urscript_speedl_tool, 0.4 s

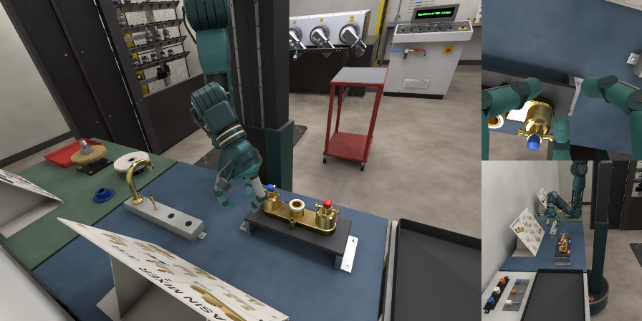R -31 385 422, 0 100 0, -68 0 74, 45, tips 0 -31 152, 27 15 153, -27 16 153. Base. Camera 568, -6 54 84, 99 10 0

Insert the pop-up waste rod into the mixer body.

speedl(in_tool([0.125, 0.127, -0.007, 0.00, 0.00, 0.70]), a=5)
rq_move(176)
set_thumb([0.000, 0.000, 0.000])
set_index([0.000, 0.000, 0.000])
set_middle([0.000, 0.000, 0.000])
set_base([0.000, 0.000, 0.000])
